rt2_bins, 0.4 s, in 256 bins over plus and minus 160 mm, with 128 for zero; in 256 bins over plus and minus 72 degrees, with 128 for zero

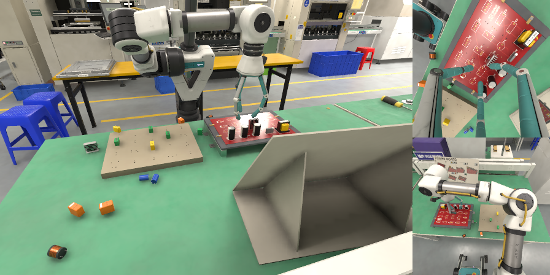R 577 80 79, -6 0 -100, 100 4 -6, 48, tips 0 -29 199, 29 14 202, -27 13 201. Base. Camera 1186 -255 398, -81 26 -53, 30 95 0

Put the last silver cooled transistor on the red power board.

0 131 49 129 130 126 157 163 128 126 128 131 130 128 125 131 127 128 128 128
